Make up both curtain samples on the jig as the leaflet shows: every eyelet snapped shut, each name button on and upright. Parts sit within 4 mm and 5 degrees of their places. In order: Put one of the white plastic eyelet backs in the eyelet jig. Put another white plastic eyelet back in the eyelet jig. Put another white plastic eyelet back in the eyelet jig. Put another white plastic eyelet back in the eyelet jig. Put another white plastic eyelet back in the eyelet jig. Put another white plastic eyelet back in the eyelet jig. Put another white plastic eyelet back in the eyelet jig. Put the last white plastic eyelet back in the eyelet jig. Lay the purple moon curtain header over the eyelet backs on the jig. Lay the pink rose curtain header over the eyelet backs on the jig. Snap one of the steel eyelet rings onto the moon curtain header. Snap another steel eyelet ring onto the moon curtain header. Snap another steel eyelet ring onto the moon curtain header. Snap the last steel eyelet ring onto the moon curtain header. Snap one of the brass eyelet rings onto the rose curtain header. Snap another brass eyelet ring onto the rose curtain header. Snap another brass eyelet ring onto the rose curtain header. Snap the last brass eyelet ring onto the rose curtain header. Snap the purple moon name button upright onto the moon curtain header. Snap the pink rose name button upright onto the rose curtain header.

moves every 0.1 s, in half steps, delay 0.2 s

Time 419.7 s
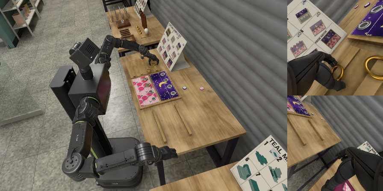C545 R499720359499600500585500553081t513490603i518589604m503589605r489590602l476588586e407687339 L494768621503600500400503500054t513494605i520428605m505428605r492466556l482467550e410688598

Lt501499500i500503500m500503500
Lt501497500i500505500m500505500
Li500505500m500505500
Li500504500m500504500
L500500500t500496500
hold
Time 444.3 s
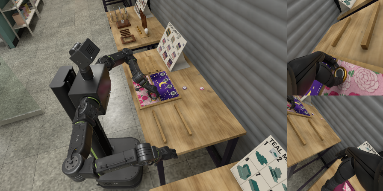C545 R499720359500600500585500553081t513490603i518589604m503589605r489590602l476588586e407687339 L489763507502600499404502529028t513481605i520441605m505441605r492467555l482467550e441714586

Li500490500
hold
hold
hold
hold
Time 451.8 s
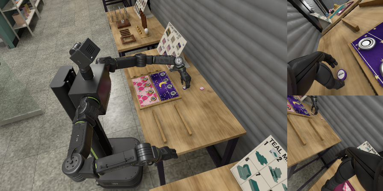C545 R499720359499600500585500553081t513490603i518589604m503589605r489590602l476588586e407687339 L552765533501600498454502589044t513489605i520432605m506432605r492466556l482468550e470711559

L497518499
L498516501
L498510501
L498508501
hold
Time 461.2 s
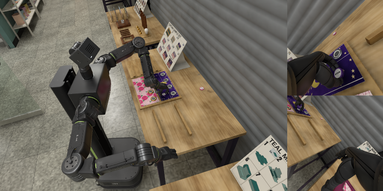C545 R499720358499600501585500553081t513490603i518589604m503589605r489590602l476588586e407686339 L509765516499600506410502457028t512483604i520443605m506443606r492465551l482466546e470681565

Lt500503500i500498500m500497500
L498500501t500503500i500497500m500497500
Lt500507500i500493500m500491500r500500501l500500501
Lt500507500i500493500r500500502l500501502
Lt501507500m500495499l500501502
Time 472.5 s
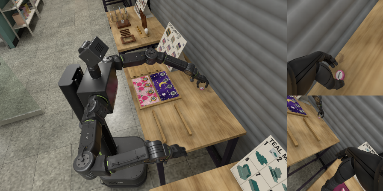C545 R510720360499600500585500553081t513490603i518589604m503589605r489590602l476588586e418687341 L584765525502600500400502504044t512489605i520433606m506432605r492466556l482467550e491697547

L500504509
L500510509
L499512507
L496514506
L496514504
L496514504
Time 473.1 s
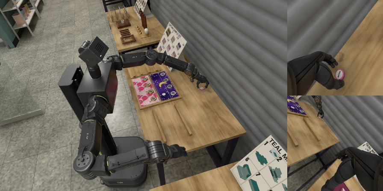C545 R510720360499600500585500553081t513490603i518589604m503589605r489590602l476588586e418687341 L584767526502600500400502504044t512489605i520433606m506432605r492466556l482467550e491699546

L496512502
L496508502
L496506502
hold
L498502501
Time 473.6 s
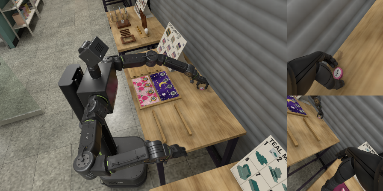C545 R510720360499600500585500553081t513490603i518589604m503589605r489590602l476588586e418687341 L584769526502600500400502504044t512489605i520433606m506432605r492466556l482467550e491701545

hold
hold
hold
Lt500496500i500503500m500503500
Lt500494500i500505500m500505500
Li500505500m500505500
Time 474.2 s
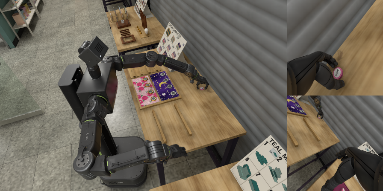C545 R510720360499600501585500553081t513490603i518589604m503589605r489590602l476588586e418687341 L584770527502600500400502504044t512489604i520433606m506432605r492466556l482467550e491701545

Li500506500m500505500
Lt500495500m500505500
Lt500495500
Lt500495500
Lt500494500
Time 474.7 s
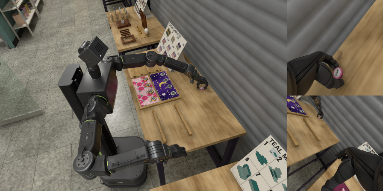C545 R510720360500600501585500553081t513490603i518589604m503589605r489590602l476588586e418687341 L584769526502600500400502504033t512486605i520441606m506441605r492466556l482467550e491701544

Lt501495499i499502499m500502499r500500499
Lt501494499i499503499r500500498l500500498
Lt501494499i500504500m500503500r500500497
Li500503500l501500498
Lr500500498l501499498
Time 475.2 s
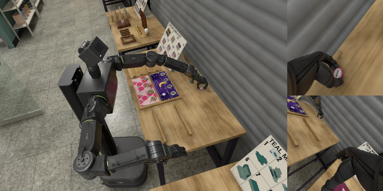C545 R510720360499600500585500553081t513490603i518589604m503589605r489590602l476588586e418687341 L584770527502600500400502504029t512484605i520443605m506442605r492466555l482467549e491702544

Li500503499r500499498
Ll500499499
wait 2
L496500502
L496498502
hold
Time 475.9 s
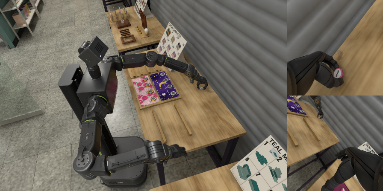C545 R510720360499600500585500553081t513490603i518589604m503589605r489590602l476588586e418687341 L584770526502600500400502504028t512484605i520445605m506443605r492465551l482466546e491702544

L498496501
L496492502
L496490502
L496488502
L496488502i499502500m500502499
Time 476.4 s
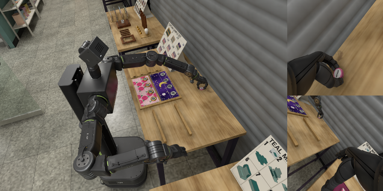C545 R510720360499600500585500553081t513490603i518589604m503589605r489590602l476588586e418687341 L584769526502600500400502504027t513484605i520445605m506443605r492465551l482466546e491701545

L496490500
L496492500t500495500
Lt500496499r500500501
Lt500497500l500501501
Li500501500m500501500r500501501
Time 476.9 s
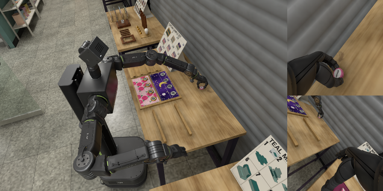C545 R510720360499600500585500553081t513490603i518589604m503589605r489590602l476588586e418687341 L584767526502600500400503504028t513484605i520444606m506443605r492465551l482466546e491700546

Lt500497500
Lr500500501l500500501
Lt500498499
Lr500500501l500500501
hold
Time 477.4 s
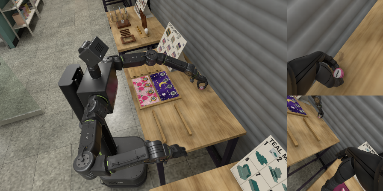C545 R510720360499600500585500553081t513490603i518589604m503589605r489590602l476588586e418687341 L584767526502600500400502504028t513484605i520444606m506443605r492466553l482467548e491700546

Lr500500501
Lt500495500i500502499m500502499
Lt500494500i500503499r500500499l500500499
hold
Lr499500498
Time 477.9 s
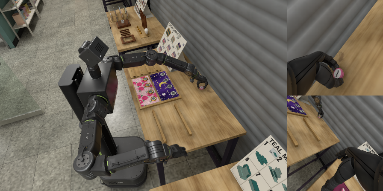C545 R510720360499600500585500553081t513490603i518589604m503589605r489590602l476588586e418687341 L584767526502600500400502504028t512484604i520444605m506443605r492466554l482467548e491700546

Lt501496499
Li499502500
L494494501t500497500i499501500
L494486501m500501500r500500501
L489478501t500497500l501500501
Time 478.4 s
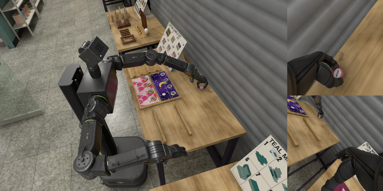C545 R510720360499600500585500553081t513490603i518589604m503589605r489590602l476588586e418687341 L584767526502600500400502504028t513484604i520444606m506443605r491466552l482467547e491700546

L484470499e496470520
L472470498t500498499r500500501
L462470494
L453476494l500500501
L452482493t500497500
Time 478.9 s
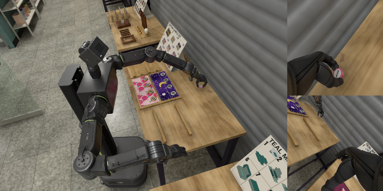C545 R510720360499600501585500553081t513490603i518589604m503589605r489590602l476588586e418687341 L582763526503600500400503504028t512484605i519444606m506443605r491466553l482467548e490695550

L457488494t500494499i500502499m499502499
L464490495i500503499m499503499r500500499l500500499
L475494499m500503499r500500498l500500498
hold
L492498502
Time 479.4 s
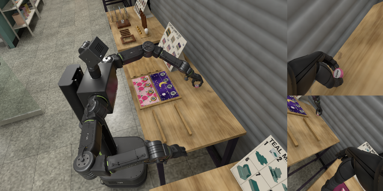C545 R510720360499600501585500553081t513490603i518589604m503589605r489590602l476588586e418687341 L574760525503600500400503504027t512483604i520444605m505443605r491466553l482467548e487689558

hold
hold
hold
B496499500
B484496500
B468493500
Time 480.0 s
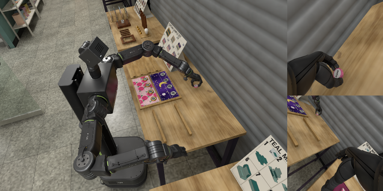C545 R510720360499600500585500553081t513490603i518589604m503589605r489590602l476588586e418687341 L572759524502600500400502504027t512483604i520444605m506443605r491466552l482467547e485688559

B456490500
B451489500
B453489500
B463492500
B480496500
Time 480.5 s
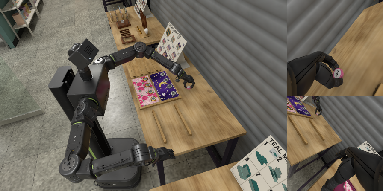C545 R492719357500600500585500553081t513490603i518589604m503589605r489590602l476588586e401688338 L555759522503600500400503504027t512483604i520444605m506443605r491466552l482467547e469687557

hold
hold
hold
hold
hold
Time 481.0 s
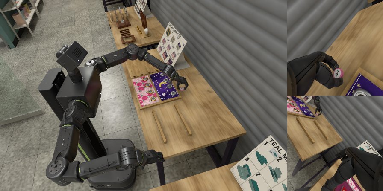C545 R483720356499600500585500553081t513490603i518589604m503589605r489590602l476588586e392687337 L546760520502600500400502504027t512483604i520444605m506443605r491466552l482467547e459688554

hold
hold
hold
hold
hold
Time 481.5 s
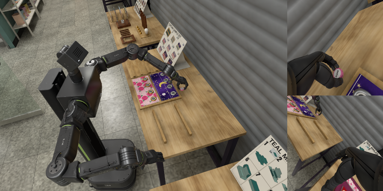C545 R483720356500600500585500553081t513490603i518589604m503589605r489590602l476588586e391687337 L545759520503600500400503504027t512483604i520444605m506443605r491466552l482467547e459688554

L494498501
L484498499500502500500
L470500497500504500500
L450500493500508500500
L432498489500510500500
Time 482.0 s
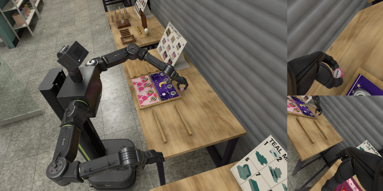C545 R483720356499600500585500553081t513490603i518589604m503589605r489590602l476588586e391687337 L544759520503600500400503505027t512483604i520444605m506443605r491466552l482467547e458688556

L414498484500514500500
L402500482498514501500e463488552
L396500480498516501500
L392500480498516501500
L392500480499516503500
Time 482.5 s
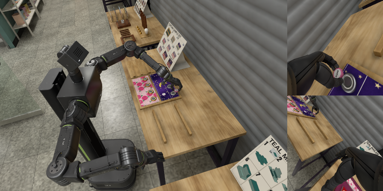C545 R483720356499600501585500553081t513490603i518589604m503589605r489590602l476588586e391687337 L530759517503600500401503513027t512483604i520444605m506443605r491466552l482467547e451685566

L390500481501516502500e459498543
Re504500500 L395500481501516502500
L395500482499516503500
L397500482499518503500
L395502481499518503500
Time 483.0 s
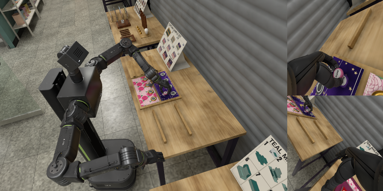C545 R483720356499600501585500553081t513490603i518589604m503589605r489590602l476588586e391687337 L508759513503600500403503523027t512483604i520444605m506443605r491466552l482467547e443685575

L395500478498518501500
L395500476500516500500
L395500476500516500500
L396500480501516502500
L404502482499514503500e475508517
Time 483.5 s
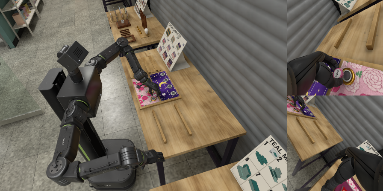C545 R483720356499600501585500553081t513490603i518589604m503589605r489590602l476588586e391687337 L490759509503600499406503534027t512483604i520444605m506443605r491466552l482467547e437687580

L418504487499512503500
L445510492
L467514496500506500500
L484516499
L494514501
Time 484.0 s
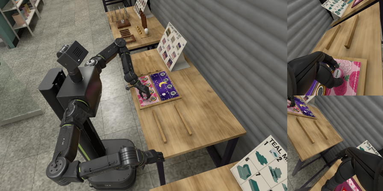C545 R483720356499600500585500553081t513490603i518589604m503589605r489590602l476588586e391687337 L472760505503600499409503542027t512483604i520444605m506443605r491466552l482467547e431689584

L496510502e498514501
Re503502501
Le495512503
L499500503
hold
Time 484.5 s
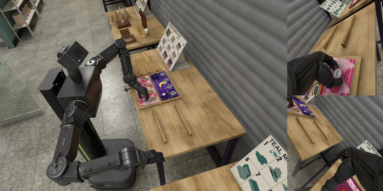C545 R483720356499600500585500553081t513490603i518589604m503589605r489590602l476588586e392687337 L470763505503600499410503543027t512483604i520444605m506443605r491466552l482467547e431691584

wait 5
L500498500
hold
hold
hold
L498502501
hold
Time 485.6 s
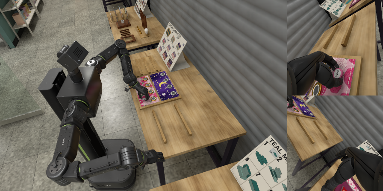C545 R483720356499600500585500553081t513490603i518589604m503589605r489590602l476588586e391687337 L471763505502600499410503543027t512483604i520444605m506443605r491466552l482467547e431692584

L498504501
L498504501
L498504501
L498504501
L498504501
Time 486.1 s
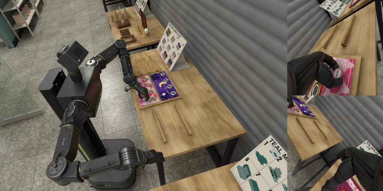C545 R483720356499600500585500553081t513490603i518589604m503589605r489590602l476588586e391687337 L471764505503600499410503543027t512483604i520444605m506443605r491466552l482467547e431693584

hold
L499502503
L499502503
hold
hold
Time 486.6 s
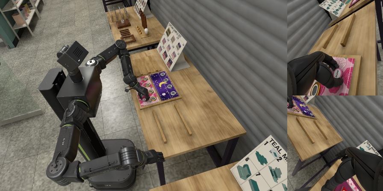C545 R483720356499600500585500553081t513490603i518589604m503589605r489590602l476588586e391687337 L471764505502600499410503543027t512483604i520444605m506443605r491466552l482467547e431693584

hold
Lt501497500i500502500m500502500
Lt500501500i500501500m500501500
Li500499500m500499500
Lt500502500i500498500m500498500
Lt500502500i500497500m500497500
L498500501t500503500i500497500m500497500
Lt500507500i500491500m500492500r500500501l500500501
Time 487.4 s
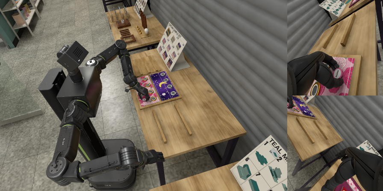C545 R483720356499600500585500553081t513490603i518589604m503589605r489590602l476588586e391687337 L471765505502600499410503543030t512485604i520443605m506441605r491466552l482467547e431693584

Lt500508500r500500502
Lt500507500l500500501
Lr500500502l501500501
Lr500500502l501500501
L498496501l501500501
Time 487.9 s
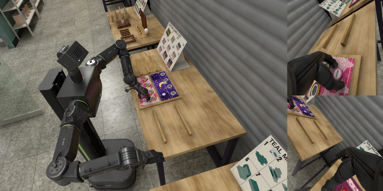C545 R483720356499600500585500553081t513490603i518589604m503589605r489590602l476588586e391687337 L471765505502600499410503543047t512492604i520433606m506433605r491466554l482467548e431693584

L496492502l500500501
L495488503t501499501l500500501
L496486504t500496501
L496486504t500495500
L496488504
L497492504
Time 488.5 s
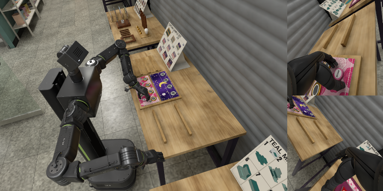C545 R483720356499600500585500553081t513490603i518589604m503589605r489590602l476588586e391687337 L470763505502600499410503543047t513492605i520433606m506433605r491466555l482467550e430692585

Lt500499500
hold
hold
L498496501t500495500i500505500m500505500
hold
Lt500495500i500506500m500506500
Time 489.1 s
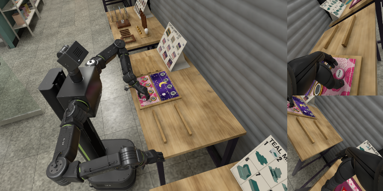C545 R483720356499600500585500553081t513490603i518589604m503589605r489590602l476588586e391687337 L470762506503600499410503543042t513488605i520434606m506433605r491466555l482467550e429692585

Lt500496500i500506500m500506500
Lt500496500i500506500m500506500
Lt500496500i500506500m500506500
L498500501t500496500i500506500m500506500
L498502501t500495500i500506500m500506500
